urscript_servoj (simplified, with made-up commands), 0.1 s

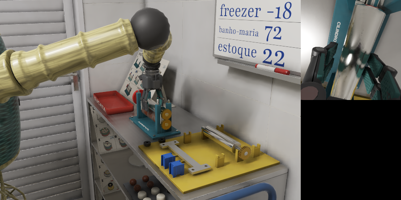R joints 111 28 62 98 107 71 -21, 760 -46 103, 0 0 -100, 99 -10 0, 62. Torso joints 696. Base. Camera 88 -1170 546, 48 82 -30, 86 -51 -2
servoj([1.9293, 0.4833, 1.0853, 1.7067, 1.8599, 1.2382, -0.3724])
rq_move(114)
set_torso([0.696])
set_base([0.000, 0.000, 0.0000])

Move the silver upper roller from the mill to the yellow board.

rq_move(183)
